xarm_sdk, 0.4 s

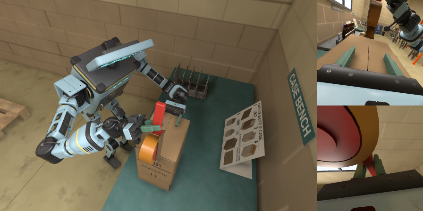R 654 -251 542, 85 34 40, -24 93 -26, 22. L 597 -79 354, 25 -97 -2, -97 -25 0, 79. Base. Camera 881 -594 1070, -39 58 -72, 81 59 4
right.set_servo_cartesian([653.7, -250.6, 541.5, -33.2, 61.1, -15.1])
right.set_gripper_position(172)
left.set_servo_cartesian([597.4, -78.6, 354.3, -176.5, -88.6, -78.9])
left.set_gripper_position(614)
base.move(0.0, 0.0, 0.0)

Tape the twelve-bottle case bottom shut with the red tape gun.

right.set_servo_cartesian([644.5, -209.1, 551.6, -46.9, 56.3, -26.1])
right.set_gripper_position(0)
left.set_servo_cartesian([599.0, -79.2, 344.5, -178.8, -87.3, -76.6])
left.set_gripper_position(619)
base.move(0.1, 0.2, 0.0)
